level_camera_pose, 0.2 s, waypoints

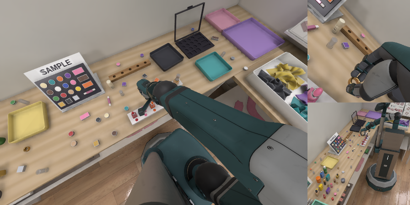R -44 488 230, -2 100 2, -54 -3 84, 15, tips 15 32 125, 21 61 126, 4 63 125. Base. Head 52 69. Camera 606, 0 93 36, 100 0 0
R489622307498600502446497584015t500500500i500500500m500500500 B500500500 E500500

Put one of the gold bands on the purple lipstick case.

R498622307499600502452497588000t502516495i499489496m500495498
